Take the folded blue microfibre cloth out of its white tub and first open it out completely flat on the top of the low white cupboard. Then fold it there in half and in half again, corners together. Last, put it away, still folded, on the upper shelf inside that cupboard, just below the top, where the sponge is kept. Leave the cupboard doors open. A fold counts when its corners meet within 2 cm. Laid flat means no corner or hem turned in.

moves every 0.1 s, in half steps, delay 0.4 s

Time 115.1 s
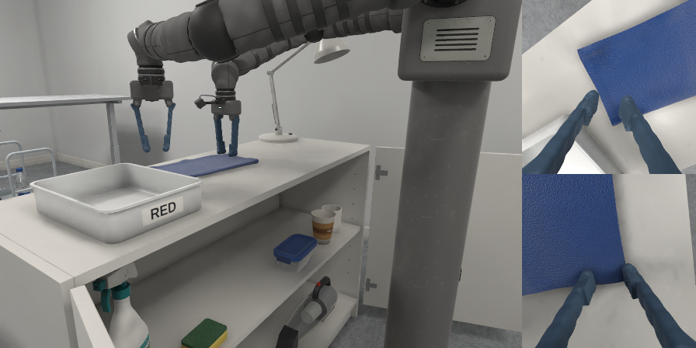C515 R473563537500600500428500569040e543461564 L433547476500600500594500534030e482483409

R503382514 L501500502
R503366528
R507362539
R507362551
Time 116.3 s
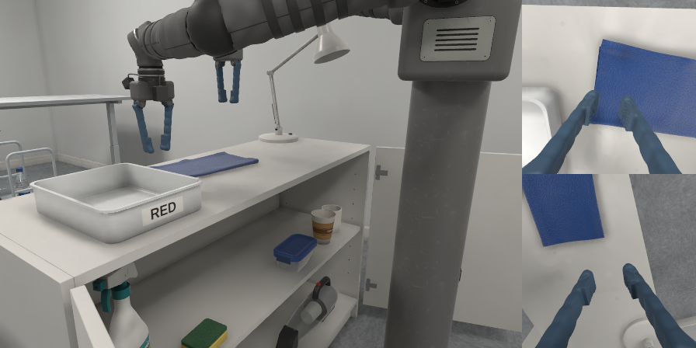C515 R473516553500600500427500569040e554435571 L433547477500600500569500572030e482481408

R501408554
R501440536
hold
hold
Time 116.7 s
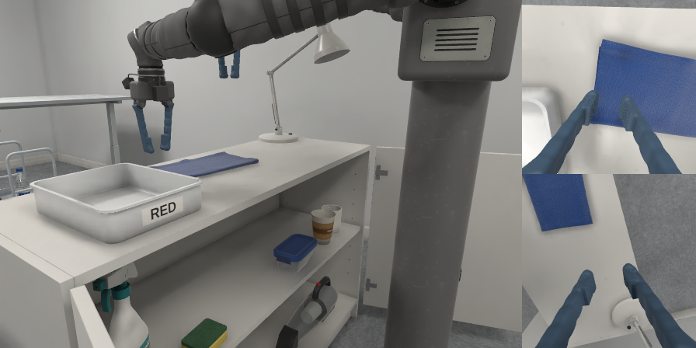C515 R474497564500600500428500569040e557426571 L433547477500600500569500572030e482481408

hold
hold
hold
L500528500
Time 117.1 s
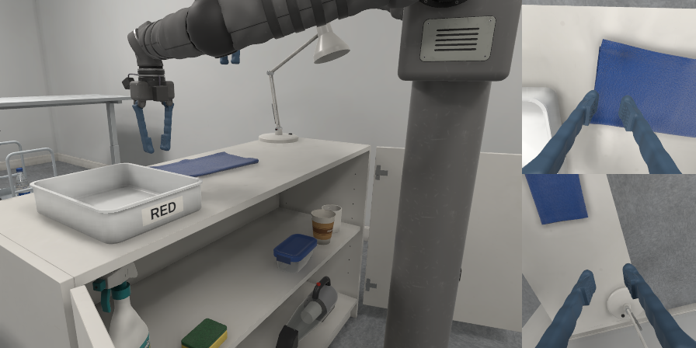C515 R474490569500600500428500569040e557423570 L433547477500600500569500572030e482481408

L502556499
L502578499
L503580501
L500570500
L500556500
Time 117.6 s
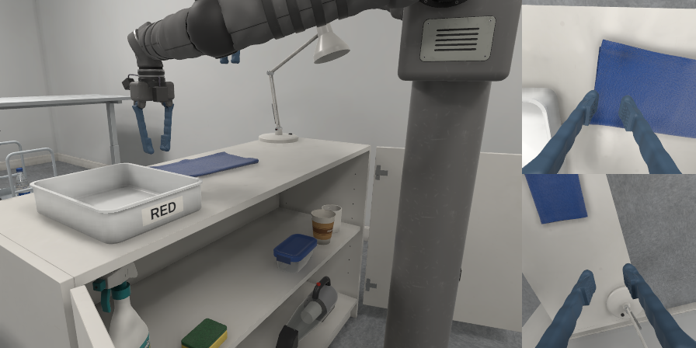C515 R474489569500600500428500569040e557423569 L433550477500600500569500572030e482482409

L500536500
hold
hold
hold
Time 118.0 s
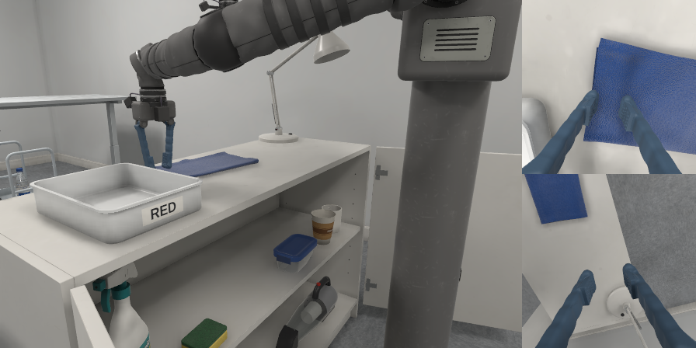C515 R474489569500600500428500569040e557423569 L433561477500600500569500572030e484488411

L500506500500500500490
L500506500500500500490
L500506500500500500490
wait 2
L502504499500500500490
L502504499500500500490
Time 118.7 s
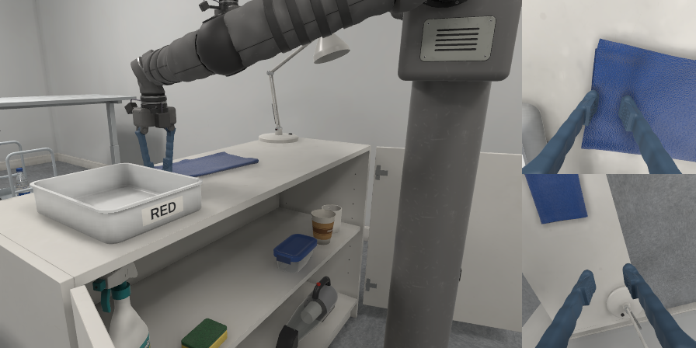C515 R474489569500600500428500569040e557423569 L433563477500600500569500572030e485488411

L501504497500500500490
hold
L499504498500500500495
L499504498498500501495
